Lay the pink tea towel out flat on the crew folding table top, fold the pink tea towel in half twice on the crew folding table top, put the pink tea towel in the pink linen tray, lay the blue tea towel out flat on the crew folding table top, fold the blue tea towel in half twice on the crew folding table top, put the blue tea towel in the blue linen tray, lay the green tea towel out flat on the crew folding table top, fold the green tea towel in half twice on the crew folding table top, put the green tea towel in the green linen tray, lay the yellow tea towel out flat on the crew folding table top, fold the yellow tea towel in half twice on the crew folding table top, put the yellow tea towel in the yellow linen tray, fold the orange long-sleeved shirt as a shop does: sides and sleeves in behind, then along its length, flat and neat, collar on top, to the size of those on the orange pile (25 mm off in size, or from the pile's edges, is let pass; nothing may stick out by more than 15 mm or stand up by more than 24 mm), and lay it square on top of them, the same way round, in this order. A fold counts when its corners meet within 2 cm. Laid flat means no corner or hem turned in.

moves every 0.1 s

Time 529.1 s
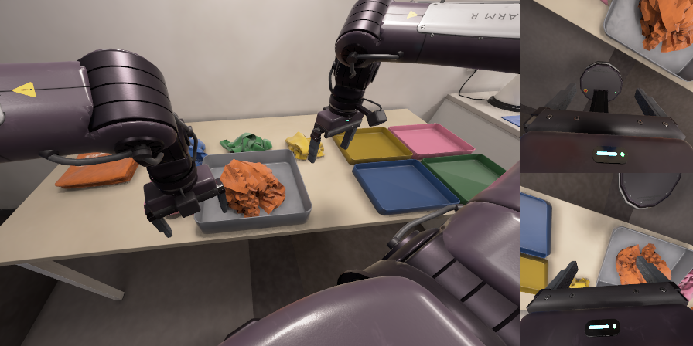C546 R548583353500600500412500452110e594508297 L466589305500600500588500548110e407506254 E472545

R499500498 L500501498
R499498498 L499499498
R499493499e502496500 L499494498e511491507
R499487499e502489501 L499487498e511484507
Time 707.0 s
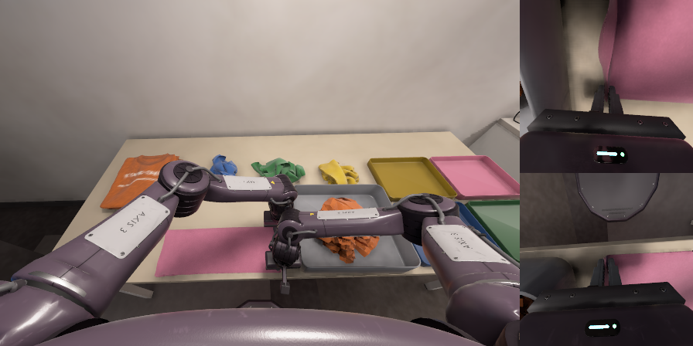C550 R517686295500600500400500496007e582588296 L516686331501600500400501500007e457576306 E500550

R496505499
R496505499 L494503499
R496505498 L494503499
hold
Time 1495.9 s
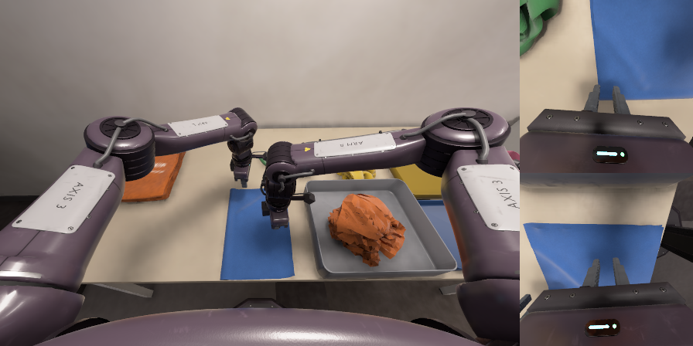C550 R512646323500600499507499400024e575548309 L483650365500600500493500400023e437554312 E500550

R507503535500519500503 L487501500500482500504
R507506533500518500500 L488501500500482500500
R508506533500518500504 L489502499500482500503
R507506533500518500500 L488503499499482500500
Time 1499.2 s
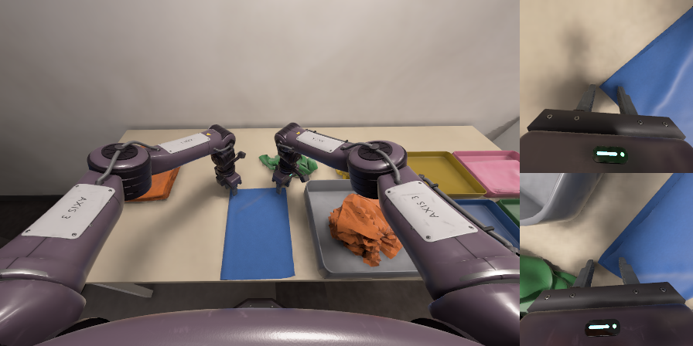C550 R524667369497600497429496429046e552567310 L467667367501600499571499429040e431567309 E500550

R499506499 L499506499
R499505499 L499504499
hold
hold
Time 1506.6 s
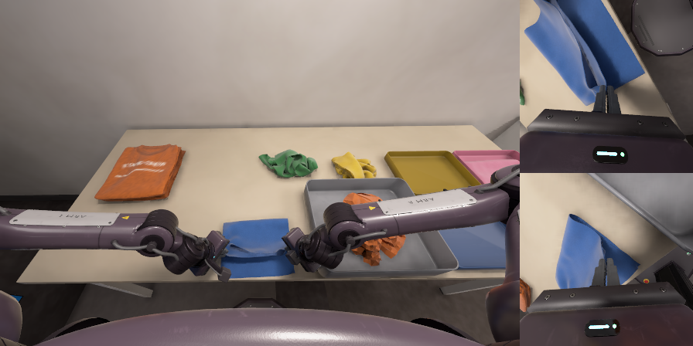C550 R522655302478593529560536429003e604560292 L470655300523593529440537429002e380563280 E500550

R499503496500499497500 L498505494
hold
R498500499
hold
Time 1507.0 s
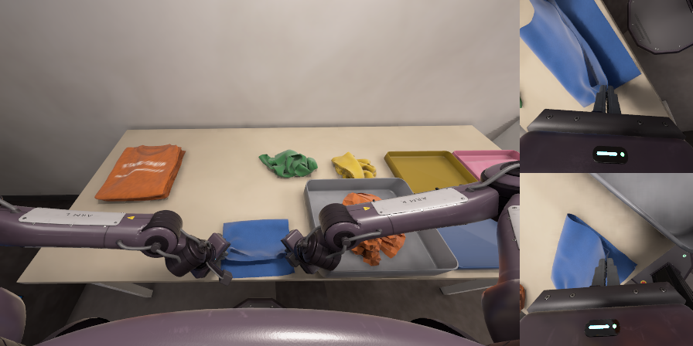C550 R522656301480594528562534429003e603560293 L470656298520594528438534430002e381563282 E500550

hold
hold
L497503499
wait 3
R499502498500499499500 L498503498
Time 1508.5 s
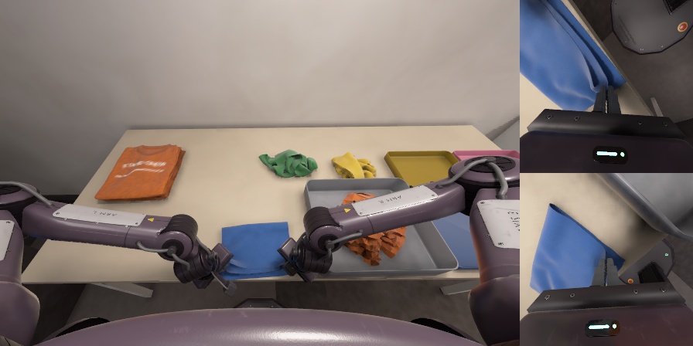C550 R522662294489598518569521430003e595564299 L470662290512598518433522429002e388568288 E500550

R499507490496498496500 L497509490496501503500
R499506492497498497500 L498507493497501502500
R499504495 L498504495
L498503497499500501500
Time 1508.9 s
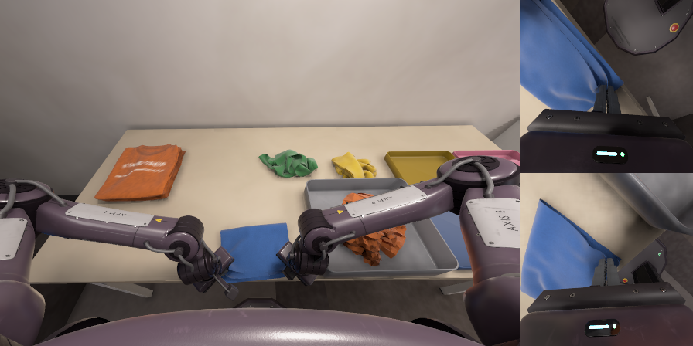C550 R522664291491599514571516431003e592565300 L470664287509598515432517429002e391569290 E500550

R499501499500500499500
Re507493497
hold
hold
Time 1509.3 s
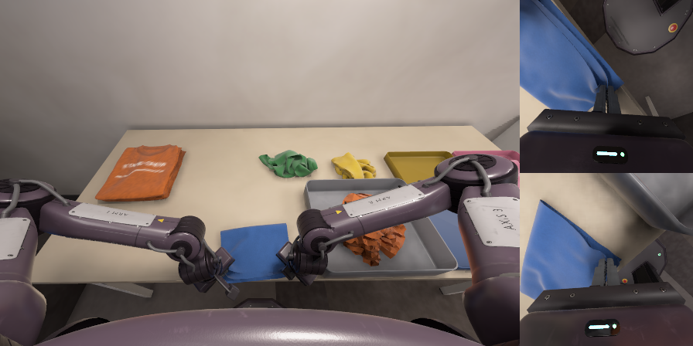C550 R522664291492599514571516431003e591565301 L470665287509599514432516429002e391570291 E500550

hold
hold
R498498501500500501500 L498498500501500499500
R498494503501501502500 L498494502502498498500
R498489506503501504500 L497489503502496496500
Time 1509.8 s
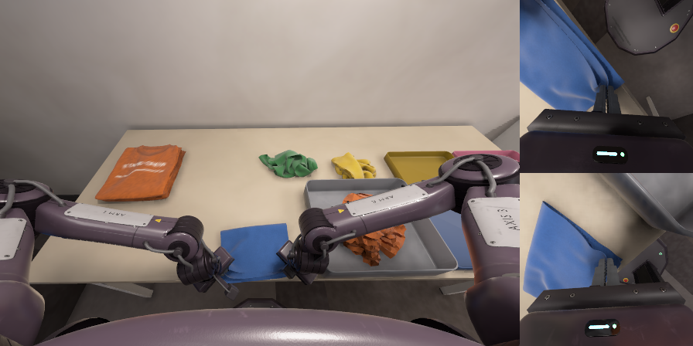C550 R522663292490598515570518431003e592564300 L470663288510598516433518428002e390569290 E500550

R497484509503502506500 L497485504503495494500
R497481513503504508500 L497481507504493492500
R498480517503505509500 L496480512504492491500
R499479520503507511500 L496480517504491489500
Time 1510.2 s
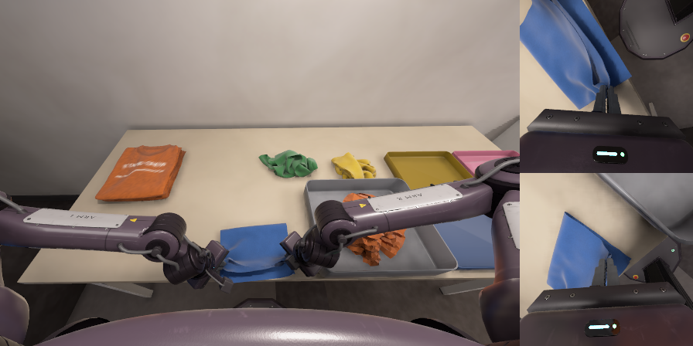C550 R522655298480596520564528428003e602559294 L469655292519596522443529423002e381564281 E500550

R498479521502509513500 L496480520503490487500
R498480522501510514500 L496479521502489485500
R498481523501511514500 L496479522502489485500
R498483524499511513500 L496482523500489487500
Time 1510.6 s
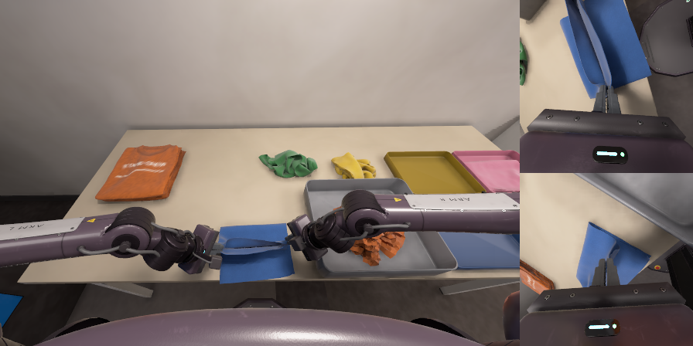C550 R522646308464590527545541421003e614556281 L468645301533589530464542417002e371559265 E500550

R498486524496511511500 L496484524498489489500
R497488527494511509500 L497486526495490490500
R497489527493510508500e505493493 L497487527493490490500
R497489527492510508500e505492495 L497487527492490491500
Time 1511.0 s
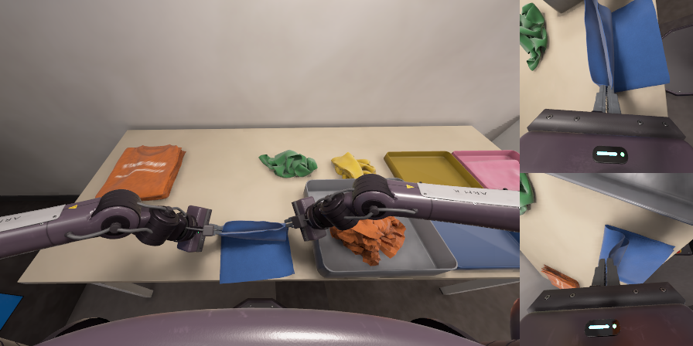C550 R521640320456586526525540412003e616555279 L467638313542585530484540410002e370556262 E500550

R497488527492511508500e504494496 L497487527493490491500
R497488526492510508500e502496497 L497488526493490491500e506495516
R497488524493509508500 L497489524493490492500
R498491516495507506500 L497490517496493494500
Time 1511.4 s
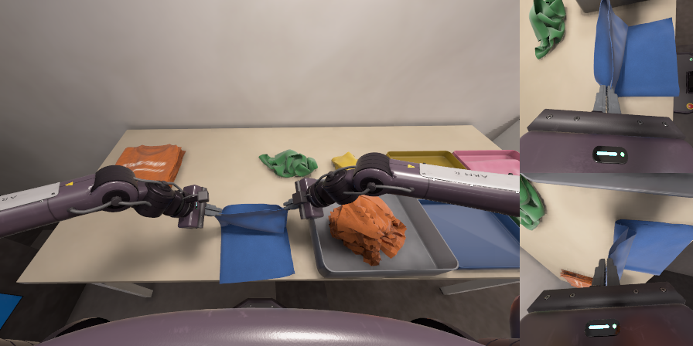C550 R520634331449583523507530405003e615552280 L467631325549583528503530405002e370554264 E500550

R499495506 L498494506
R499500492503498499500 L499498492503502501500
R499503481507494497500 L499502480506505504500
R500506475509493495500 L499505475508507505500
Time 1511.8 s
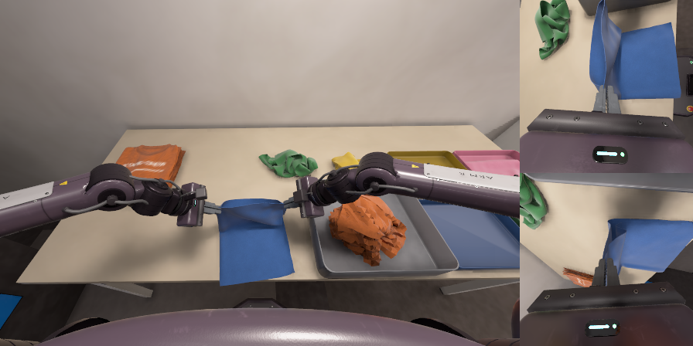C550 R520633329448582524508533406003e616552278 L467630323549582530501533406002e370554262 E500550

R501507473509492494500 L500506474508508506500
R500508474508492494500 L500509475507508507500
R499510475507491493500 L500512475507509507500
R499512476506490492500 L499514476506510507500
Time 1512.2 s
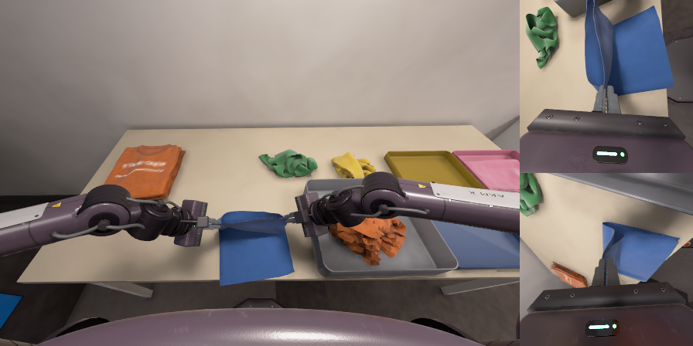C550 R521636319452583528523543413003e618554275 L467633312545583533486543411002e368555258 E500550

R499513477506490492500e505500491 L499516475505510508500
R500514477505491492500e504500492 L499517476505510508500
R500514477505491492500e503502493 L500518476504510509500
R499516479504491491500 L500520478502509509500
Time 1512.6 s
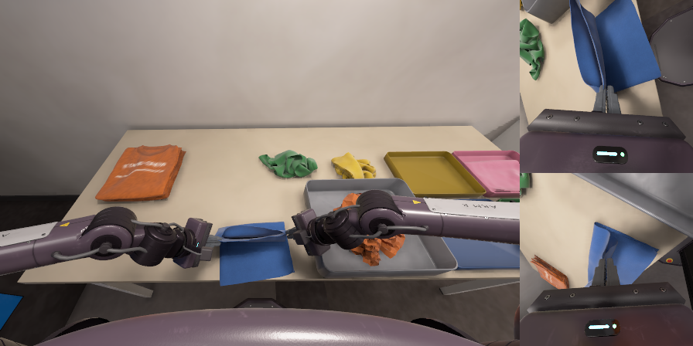C550 R521642309458586529541546421003e618555276 L468640302539586533467546418002e369557258 E500550

R498516482502491490500 L500520480501508510500
R498516484500492489500 L500520483500508511500e518508542
R498517486499493488500 L499521485499508511500e523509546
R498517487500493488500 L498521486498507511500e526512546
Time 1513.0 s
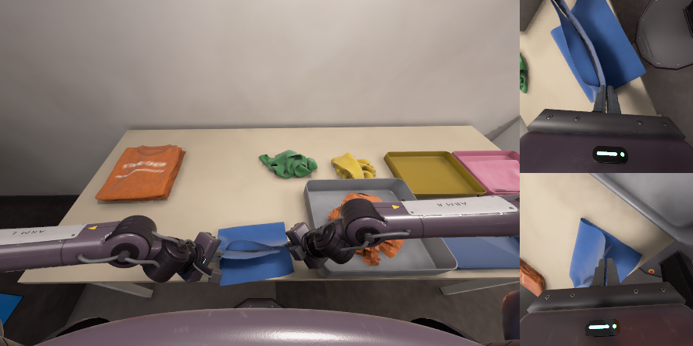C550 R521649302469592526557539428003e611557285 L469648295529591529450540423002e373561269 E500550

R498516488500494490500 L497520487498506510500e528513543
R499511490500496493500 L498514490499504507500e525510536
R500507492499498495500 L498510493500502505500e520507528
R499502495499499497500 Le515504519
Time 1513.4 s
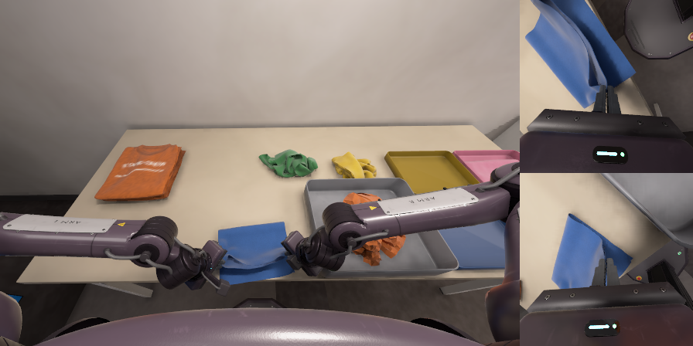C550 R521654298478595524566532432003e604559292 L469653291519595526441532426002e380564279 E500550

R498501498
hold
L497503499500501500500
hold
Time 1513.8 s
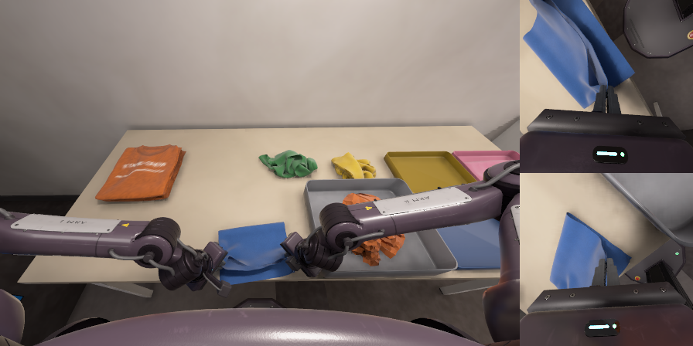C550 R521655297479595523566531432003e603560293 L469654291519595526441532426002e380565280 E500550

L497502499
L497502499
R498501499500499499500 L497504498499499500500
R498503498500498499500 L497506496
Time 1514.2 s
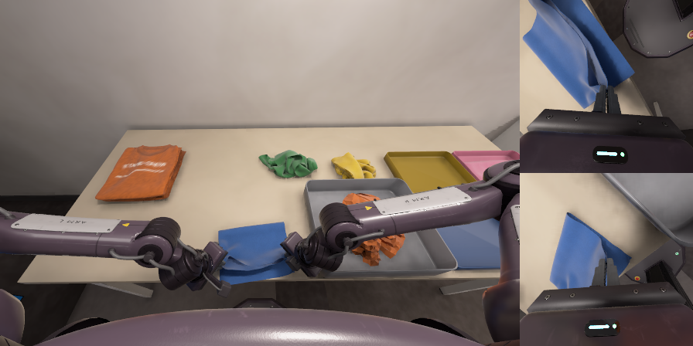C550 R521655297479595523567531432003e603560293 L469654291519595525441531426002e380565280 E500550

R498505496499497498500 L498508494498498501500
R498507493499495497500 L499511493498497503500
R497509493498494496500 L498513492498497503500
R498510493498494496500 L498513491497497503500
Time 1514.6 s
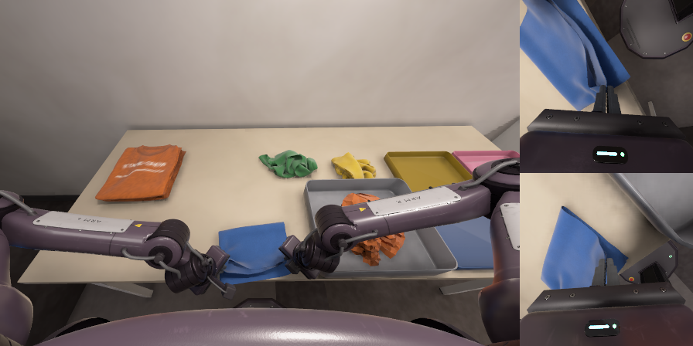C550 R521658295481596520572527437003e600561295 L469658288515596524443528423002e384568284 E500550

R498509493498495496500 L498512491497497503500
R499509493498496496500 L499511491497498503500
R499509494498497496500 L499511492497500503500
R499508494498498497500 L498511494497501503500
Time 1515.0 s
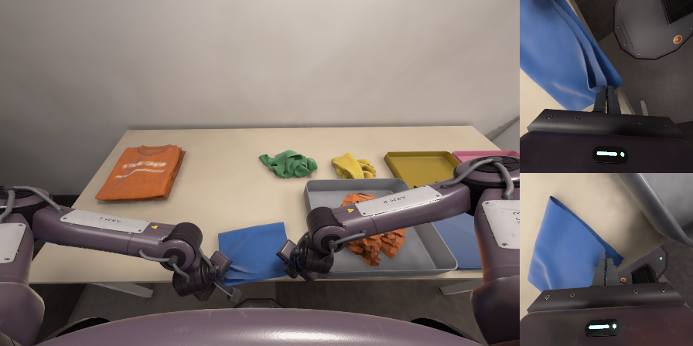C550 R521661293485598516577522441003e596563298 L470661285510597520444522420002e390572289 E500550

R498508494498499497500 L498510495497501502500
R498508494498499497500 L498509496497501502500
R499505496499499498500 L498506497
R499503498499499498500 L498504498
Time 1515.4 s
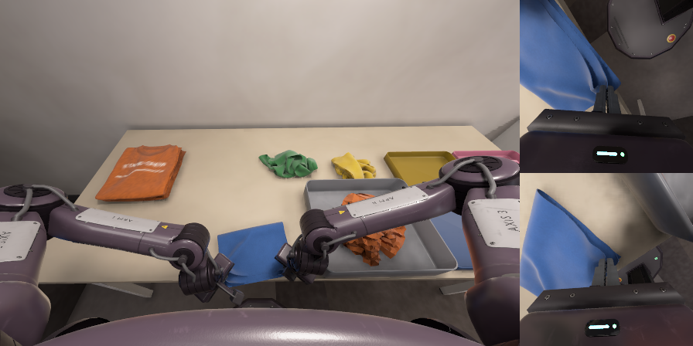C550 R521664291488598513579517442003e592565300 L470665283507598516443517420002e393574291 E500550

hold
hold
hold
hold
R500501499
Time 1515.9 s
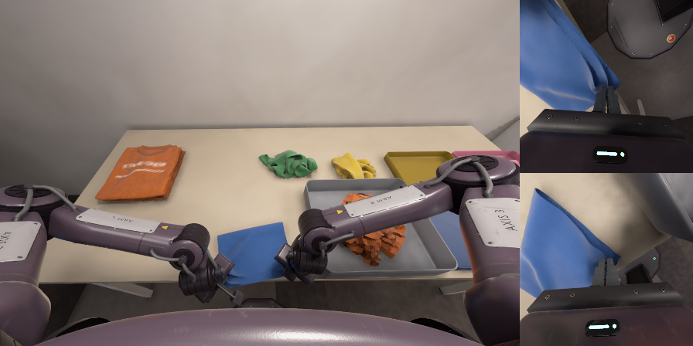C550 R521665291490599512580516442003e592565300 L470665283507599516443517420002e393574291 E500550

R501501499500500500508 L498502500500500500514
L498502499500500500508
R500501498
hold
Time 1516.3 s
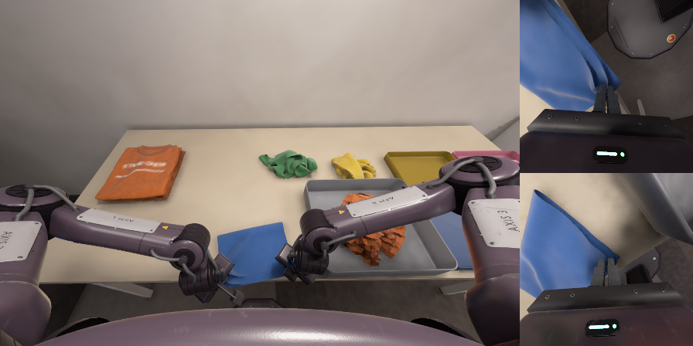C550 R522665291489599512580516442011e592565300 L470665283506599516443517420008e393574291 E500550

hold
hold
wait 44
R499500499500500500508 L498502499500501500509
L497502499
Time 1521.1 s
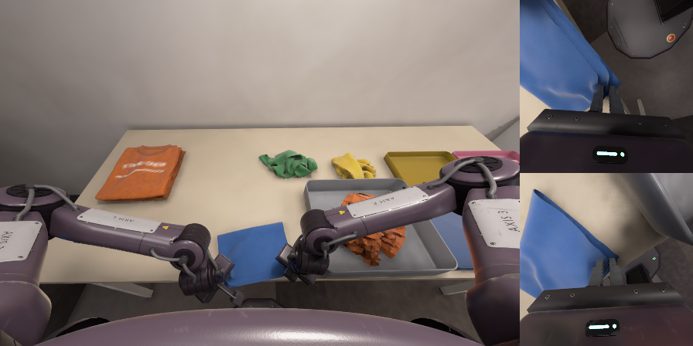C550 R522665291489599512580516442011e593565300 L470665283506599516442517420010e393574291 E500550

hold
hold
hold
hold
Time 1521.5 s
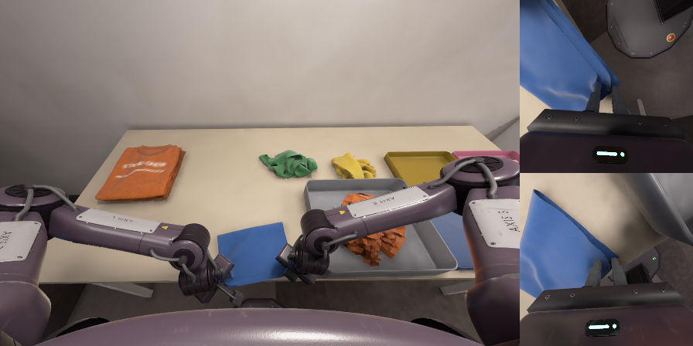C550 R522665291489599512580516442019e593565300 L470665283506599516442516420019e393574291 E500550

R499501499500500500503 L497502499500500500503
R501501498 L496502497
R504501497 L495502495
R505501495 L494503493
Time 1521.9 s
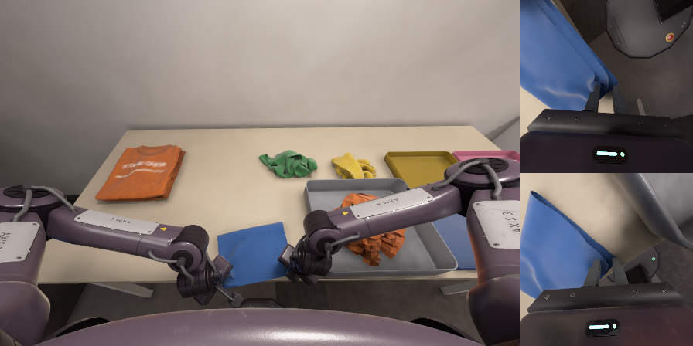C550 R523665290489599512580516442022e594565299 L469665282506599516442516420022e393574290 E500550

R506500493 L493503492
R506500493 L493502492
R505498494 L493500492499500500500e506499507
R504492495499501498500 L493495495498500500500e508496509
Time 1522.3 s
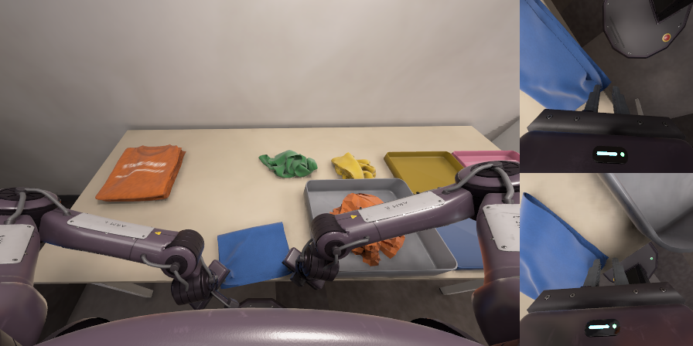C550 R526665288489599512580516442022e598564297 L467664279506599515442516420022e391573289 E500550

R501484496498501497500 L493488499497500500500e508493511
R497480496497500497500 L493483501496499500500
R497478497497500497500 L493481501496499501500
R498477497497501497500 L493481501495500501500e513482517
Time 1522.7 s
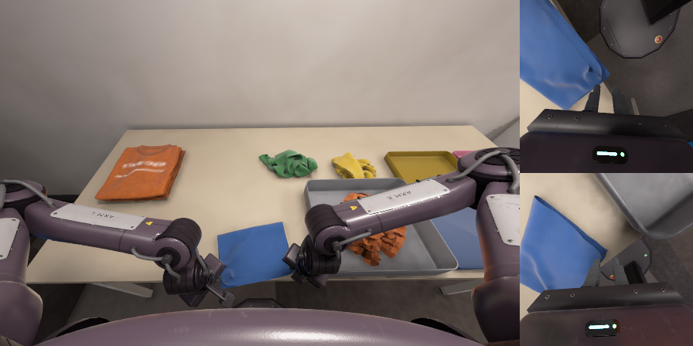C550 R527656286493599509580511441022e595559299 L465656279505599510443511419022e389568289 E500550

R498477497496501497500 L494481501495500501500e513476519
R498481498 L494483501496500501500e513477516
R498485498498500498500 L494488501497500501500e512482513
R498492498 L496495500
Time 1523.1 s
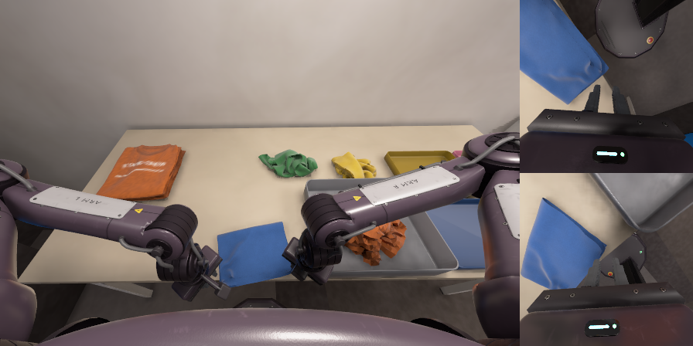C550 R526646286496600504580506440022e593554301 L463648279504600504443505418022e389559292 E500550

R497498498499500499500
R498501499
hold
hold
hold
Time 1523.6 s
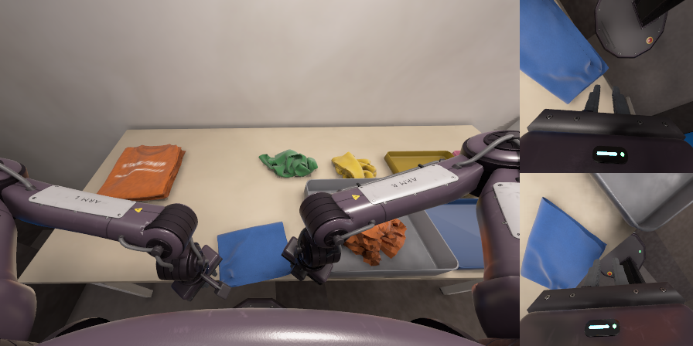C550 R526646286497600504580505440022e592553302 L463648279504600504443505418022e390558292 E500550

L498501500
hold
L498502501
hold
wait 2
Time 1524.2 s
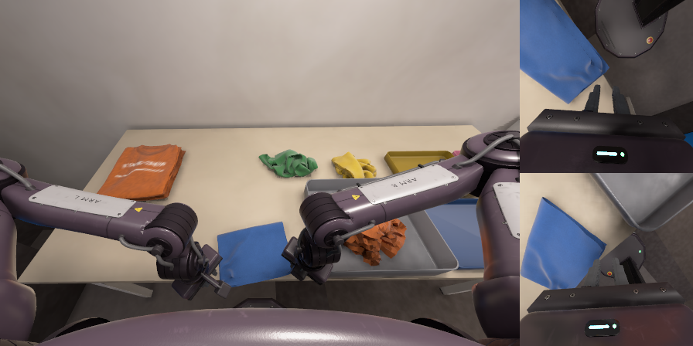C550 R526646286497600504580505440022e592553302 L463648280504600504443505418022e389558292 E500550

R498502500 L500503501
R497505502500500500494 L502506503500500500494
R495510505500499499500 L504510506
R493515507499499499489 L507514508499500501489
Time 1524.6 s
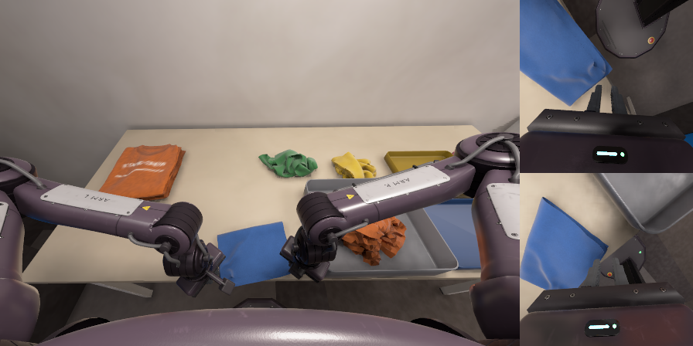C550 R525649287497600503580504440022e591554303 L465650282503600504443505418011e391559294 E500550

R491517509499498499500 L509517510
R492517510499498499490 L511517510499500501497
R491517509499499499500e499504500 L510517509499499501500
R491518509499499499494 L510517509499499500494
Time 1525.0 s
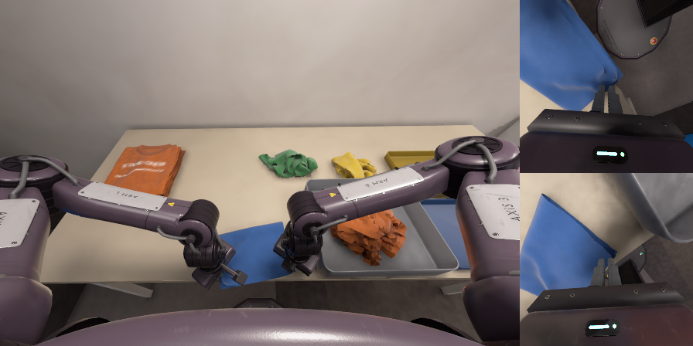C550 R522656292499600501581502442000e586558304 L470657286501600502443502418000e398563298 E500550

R491518508500498499500 L510517509499500500500
R492517507500498499500 L509516509500500501500
R494515506 L506514506
R496512503 L503512503500500500500
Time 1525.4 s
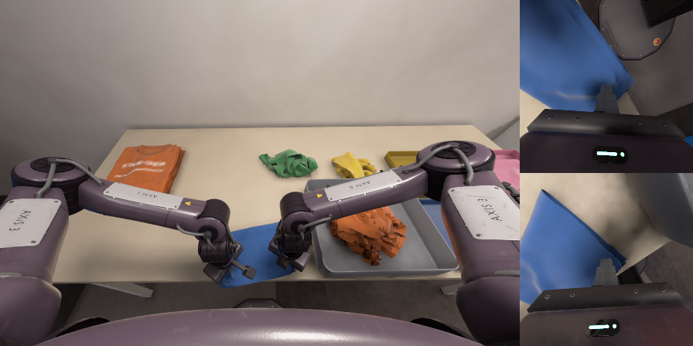C550 R519663295500600501583500444000e582562306 L474663290500600501444501417000e404567301 E500550

R498510501500500500500 L501510501
R499509499 L499509500
R499506499 L498507499
R499503499 L498505500
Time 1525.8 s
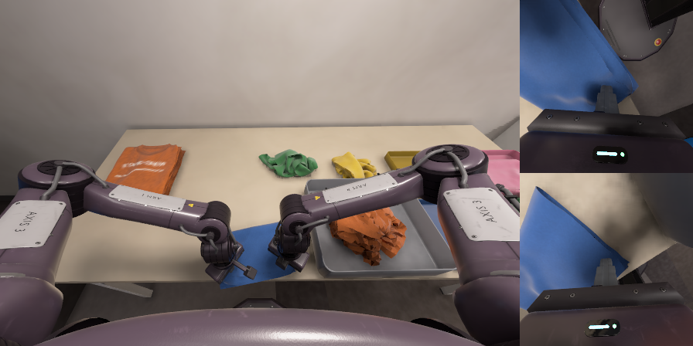C550 R519666295500600501583500444000e582564306 L475666290500600501443501418000e405569301 E500550

hold
hold
L499503501
R499502500500501500500 L499503502500501500500
R499502499500503500500 L498503505500502500500e511496506
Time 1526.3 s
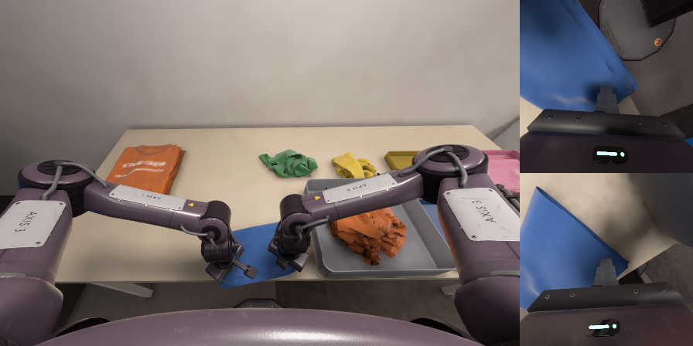C550 R519666295500600501582501443000e582564306 L475666290500600500443500418000e405569301 E500550

R499502499500505500500 L498502508500504500500
R498502499500505500500 L498502509500505500500
R498502500500505499500 L498502508500505500500
R498502499500506499500 L498502508501505500500
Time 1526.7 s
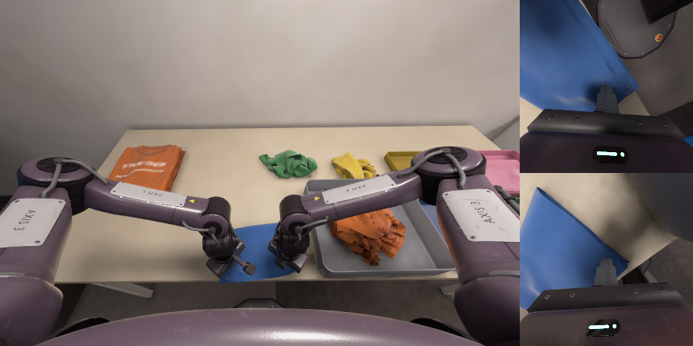C550 R519667295500600501578500438000e581565306 L475667294500600500438500422000e405568302 E500550

R499502499500506500500 L498502509501506500500
R499502499500505500500 L498502508500506500500
R499502499500505500500 L499502508500505500500
L498502506501503500500
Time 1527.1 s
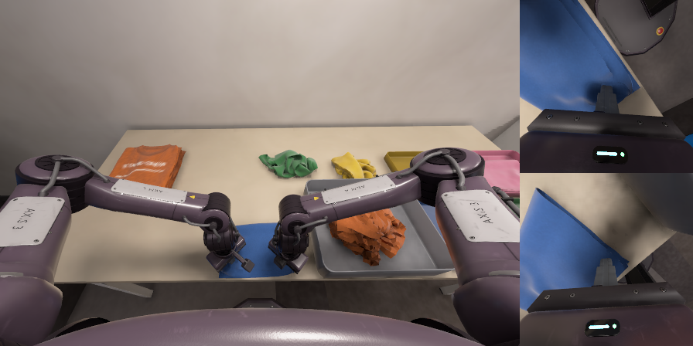C550 R519667295500600501573500432000e581565306 L475667297500600500431500427000e405567302 E500550

R499502499500502500500 L498502503
hold
hold
R499496498 L498497500
